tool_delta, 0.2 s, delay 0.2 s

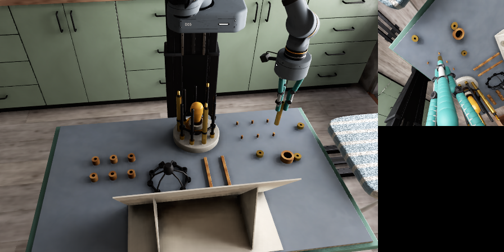R 319 709 848, 0 100 0, 15 0 -99, 15. Base. Camera 863, 0 69 72, 100 -1 0

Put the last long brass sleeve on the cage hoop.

R475492480500500500495 B500500500
